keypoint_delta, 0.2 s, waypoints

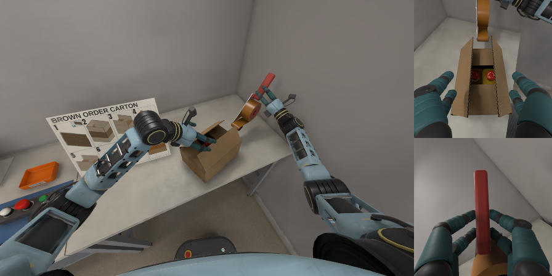R 270 377 612, -47 -26 85, 56 66 51, 15, tips 18 -16 129, 19 15 130, -19 16 131, -19 -15 131. L -25 407 347, 52 71 48, 67 0 -74, 98, tips 18 57 131, 19 -57 131, -19 -57 131, -19 57 131. Base. Head -6 50. Camera 1484, 0 77 64, 100 0 0

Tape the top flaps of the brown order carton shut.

R498498499509510509492491494t500526487i500456464m500456466r500545463 L500500499503499498497499504t500500500i500500500m500500500r500500499 B500500500
